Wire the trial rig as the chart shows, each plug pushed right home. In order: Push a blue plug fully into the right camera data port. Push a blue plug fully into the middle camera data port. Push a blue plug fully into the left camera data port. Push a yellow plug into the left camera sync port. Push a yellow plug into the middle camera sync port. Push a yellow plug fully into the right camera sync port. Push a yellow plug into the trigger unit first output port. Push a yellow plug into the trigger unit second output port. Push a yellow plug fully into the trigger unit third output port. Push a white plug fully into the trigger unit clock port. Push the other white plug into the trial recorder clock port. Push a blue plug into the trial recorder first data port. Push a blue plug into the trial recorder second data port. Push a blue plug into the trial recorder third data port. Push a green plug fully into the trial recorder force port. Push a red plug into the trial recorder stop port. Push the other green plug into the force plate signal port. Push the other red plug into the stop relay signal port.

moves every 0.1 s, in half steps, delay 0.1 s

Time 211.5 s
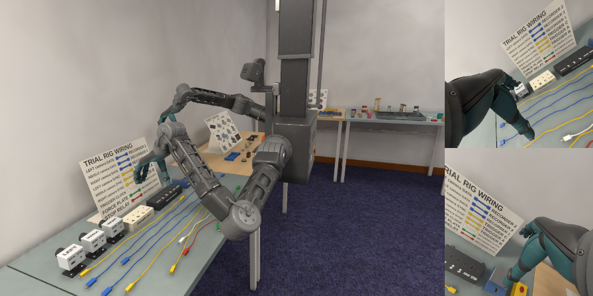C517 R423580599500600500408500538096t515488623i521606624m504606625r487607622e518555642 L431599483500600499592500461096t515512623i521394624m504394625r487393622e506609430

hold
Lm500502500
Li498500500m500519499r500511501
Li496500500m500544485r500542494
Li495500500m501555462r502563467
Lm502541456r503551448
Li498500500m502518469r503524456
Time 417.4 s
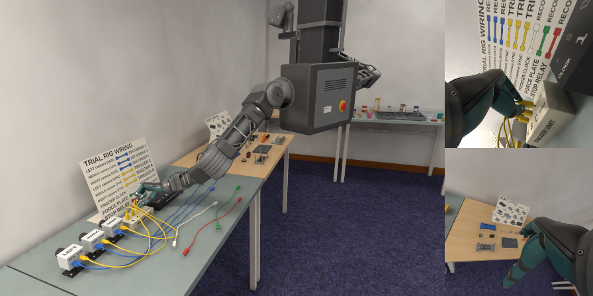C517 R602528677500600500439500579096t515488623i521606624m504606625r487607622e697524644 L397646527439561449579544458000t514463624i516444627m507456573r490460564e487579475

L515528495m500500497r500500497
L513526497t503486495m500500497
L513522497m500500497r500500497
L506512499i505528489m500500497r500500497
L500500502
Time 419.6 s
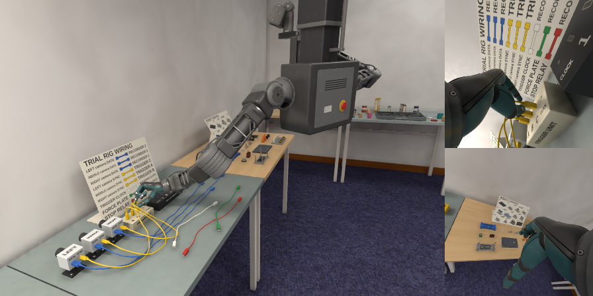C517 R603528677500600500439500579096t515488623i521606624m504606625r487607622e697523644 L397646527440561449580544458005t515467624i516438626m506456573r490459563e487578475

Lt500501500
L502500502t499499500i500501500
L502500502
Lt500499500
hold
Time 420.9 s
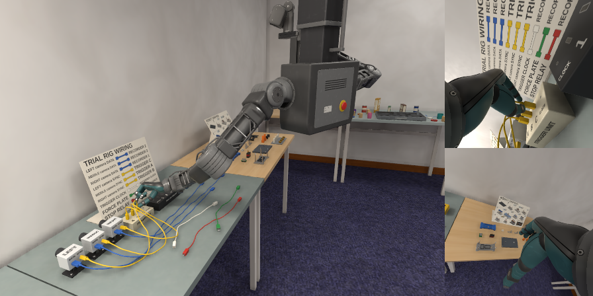C517 R603528677500600500439500579096t515488623i521606624m504606625r487607622e697523644 L397646528440561449580543458000t514464625i516442626m507457574r490460566e487578475

L502508498t501493498i501506498
L505514497t502485496i502512495m500500497r500500498
L509520496t503479493i503517492r500500497
L511524496t504480493i504520492m500500497
L511528496m500500497r500500497
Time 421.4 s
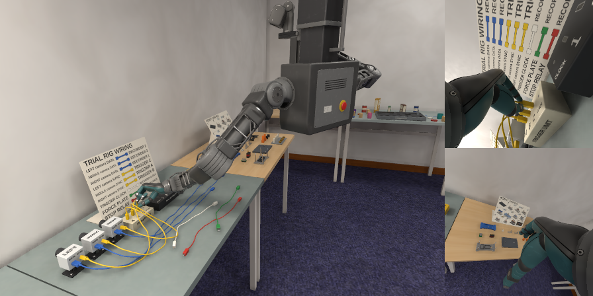C517 R602528677500600500439500579096t515488623i521606624m504606625r487607622e697523644 L397647527439561449580544458000t511460623i516442626m507457572r490460563e487579475

L513532495m500500497r500500497
L517534496i494520491m500500497
L515528495t509491497i492519492m500500497r500500497
L514524493
L511518488i501523490m500500497r500499497
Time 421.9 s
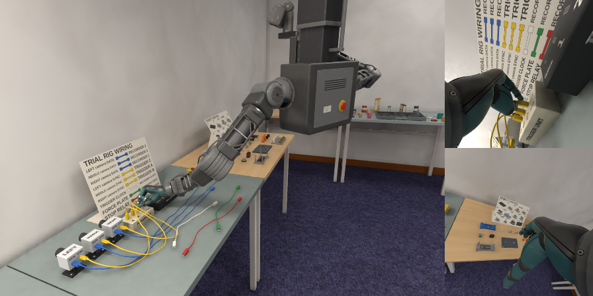C517 R602528677500600500439500579096t515488623i521606624m504606625r487607622e697523644 L398650528439561449579545458000t502451619i521441627m506456567r490460559e488581477

L504506493
L498492498
L493482496i501523491m500499497r500499499
L491476496
L493480496
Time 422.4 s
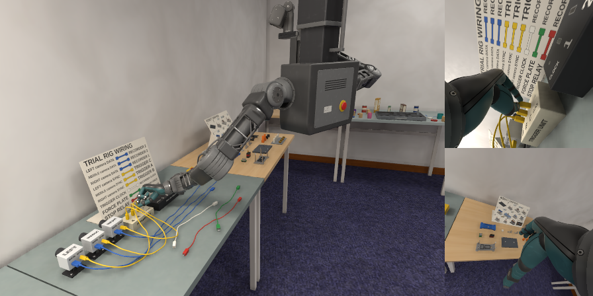C517 R603528677500600500439500579096t515488623i521606624m504606625r487607622e697524644 L398648528440562449580543458000t505458622i516443626m507456564r490458557e488580476

hold
Lt507488496i502510496r500499500
Lt506493498i501505498m500500502r500500501
Li500505498m500501504r500501503
hold
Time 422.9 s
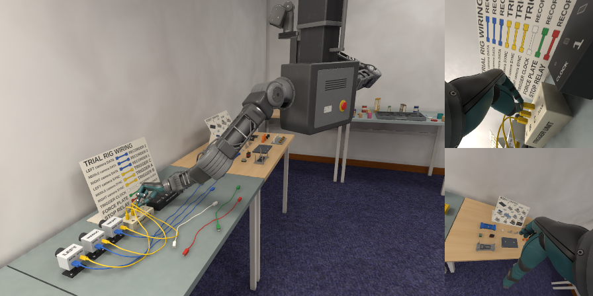C517 R603528677500600500439500579096t515488623i521606624m504606625r487607622e697523644 L397646528440562449580543458000t511461624i518447625m506455564r490458557e487579475

Lt505493498m500501503r500501503
Lt505494499i501504499m500500502r500500502
L500500498t505501500i500497500m500500502r500501504
Lt504508500i498490500m500500502r500501505
Lt504511500i498488500m500500506r500501505
L509496506t503512500i498488500m500500502
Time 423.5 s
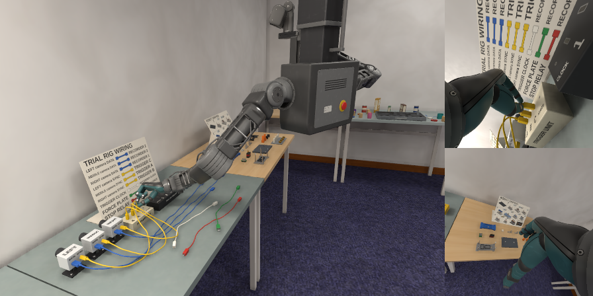C517 R603528677500600500439500579096t515488623i521606624m504606625r487607622e697523644 L397646528440561449580543458000t512462624i517444625m507456569r490460563e487579475

L520486519t501507501i499494501m500500502
L530468529t500502500m500500502
L536450533i500501500e491480486
L533436528t500499500
L522430519
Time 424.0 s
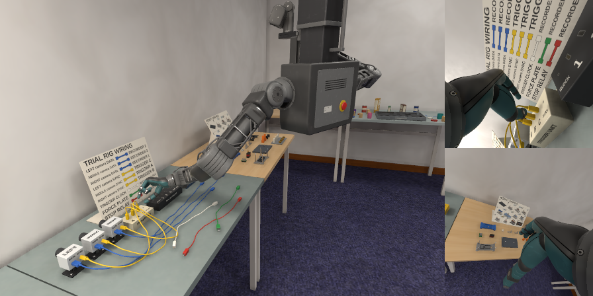C517 R603528677500600500439500579096t515488623i521606624m504606625r487607622e697523644 L403640533440561449580544458013t515473624i515433626m507457574r490460566e487577474

L512436511
L505448505
L502466502
hold
L500496500
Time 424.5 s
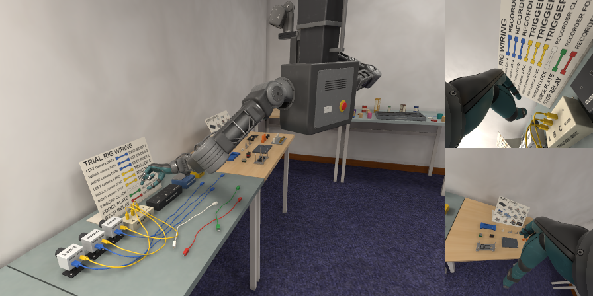C517 R602528677500600500439500579096t515488623i521606624m504606625r487607622e697524644 L406626535440561449580543458012t515473624i515434625m507456574r490460566e484571470

hold
hold
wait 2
R500490500e500490500 L500492500e498488500
R500474500e500474500 L500474500e498470500
R500456500e500458500 L500456502e498456500
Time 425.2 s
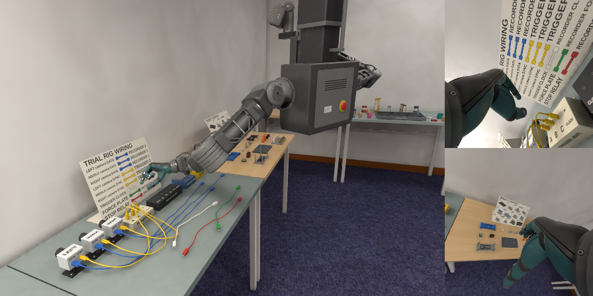C517 R603528677500600500439500579096t515488623i521606624m504606625r487607622e697523644 L406625535440561449580543458012t515473624i515434625m507456574r490460566e484570470

R500448500e498452502 L500448500e498450498
R500446500e497452503 L500446500e499448496
R500450500e498454502 L500450500e498452498
R500456500e500456500 L500454500e500456500
R500466500e503460497 L500466500e502462500
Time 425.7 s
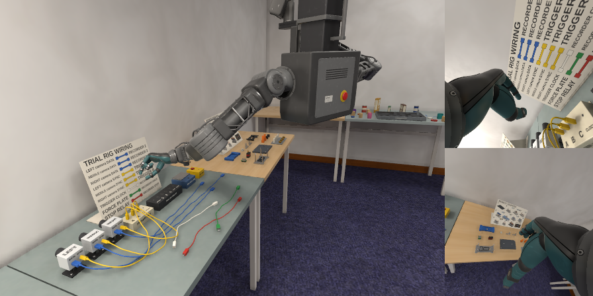C517 R603515677500600500439500579096t515488623i521606624m504606625r487607622e696512645 L406613535440561449580543458012t515473624i515434625m507456574r490460566e483558470

R500482500e505472495 L500480500e503474503
Le503492503
hold
hold
hold
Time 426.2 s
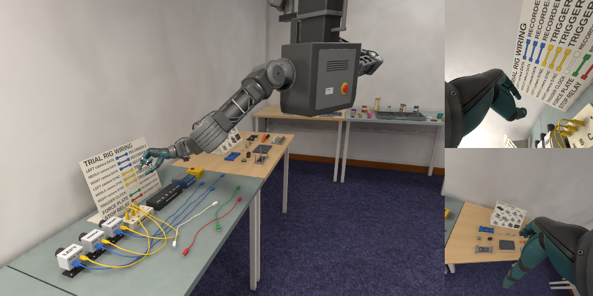C517 R603511677500600500439500579096t515488623i521606624m504606625r487607622e697506644 L406608535440561449580543458012t515473624i515434625m507456574r490460566e484553470

L500500500
L500502498499502496500t500501500i500499500
L503504497494506490500
L505506495489510483500
L508508492485512476500
L510512490482514469500
